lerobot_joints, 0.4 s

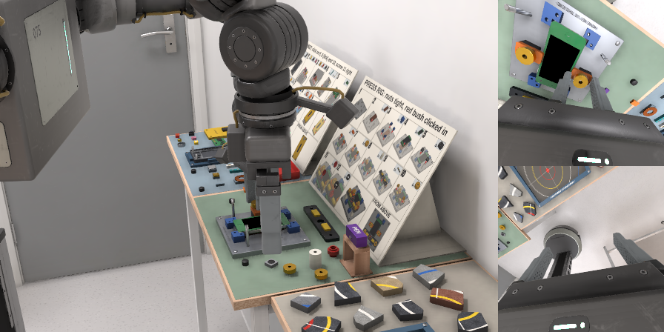R joints -38 141 31 110 -58 29 148, 488 -385 341, 0 0 -100, 0 -100 0, 110. L joints 91 31 -127 110 -55 -11 -165, 448 248 58, 0 0 -100, -49 87 0, 35. Torso joints 824. Base. Camera 495 -1078 699, -4 92 -39, 100 2 -5
{"right_j1.pos": -38.2, "right_j2.pos": 140.8, "right_j3.pos": 30.7, "right_j4.pos": 109.7, "right_j5.pos": -57.8, "right_j6.pos": 28.6, "right_j7.pos": 148.3, "right_grip.pos": 100, "left_j1.pos": 91.5, "left_j2.pos": 30.9, "left_j3.pos": -127.2, "left_j4.pos": 110.1, "left_j5.pos": -54.9, "left_j6.pos": -10.6, "left_j7.pos": -165.0, "left_grip.pos": 32, "t1.pos": 824.4, "forward.pos": 0.0, "left.pos": 0.0, "turn_left.pos": 0.0}

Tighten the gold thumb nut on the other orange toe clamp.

{"right_j1.pos": -38.0, "right_j2.pos": 140.9, "right_j3.pos": 30.8, "right_j4.pos": 109.7, "right_j5.pos": -57.9, "right_j6.pos": 28.8, "right_j7.pos": 148.3, "right_grip.pos": 100, "left_j1.pos": 90.8, "left_j2.pos": 31.5, "left_j3.pos": -125.7, "left_j4.pos": 110.0, "left_j5.pos": -56.1, "left_j6.pos": -10.8, "left_j7.pos": -142.1, "left_grip.pos": 36, "t1.pos": 823.2, "forward.pos": 0.0, "left.pos": 0.0, "turn_left.pos": 0.0}
